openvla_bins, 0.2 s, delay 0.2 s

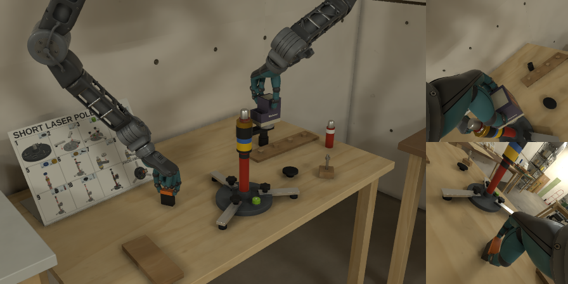R -143 154 1456, 2 91 42, 92 15 -37, 24, tips 14 19 124, 14 70 125, 6 45 63, -10 43 56. L 163 -123 1398, 3 90 43, 55 34 -76, 50, tips 15 -13 124, 24 -78 126, 6 -78 125, -10 -43 56. Base. Camera 805, -2 -91 -42

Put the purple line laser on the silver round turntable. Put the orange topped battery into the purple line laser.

128 128 128 128 128 128 23 128 128 128 128 128 128 128 128 128 128 128 128 128 128 128 128 128 128 203 128 135 128 128 120 128 128 120 128 128 129 132 128 128 128
